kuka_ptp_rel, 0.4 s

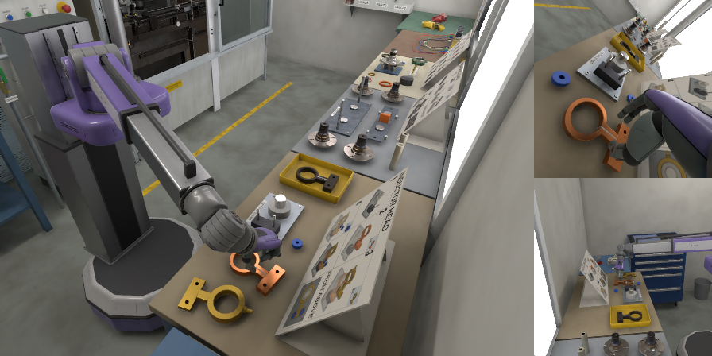R joints 22 83 268 38 -87 -110, 763 -170 917, 12 -2 -99, 14 99 0, 41, tips 15 19 122, 23 75 123, 6 75 123, -9 31 79, -18 32 70. Torso joints 712. Camera 1012 -617 1594, -37 69 -62, 86 50 4

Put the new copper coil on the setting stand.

PTP_REL {A1 -0.04, A2 -2.20, A3 5.4, A4 0.09, A5 1.78, A6 -1.30}
GRIP(40.9)
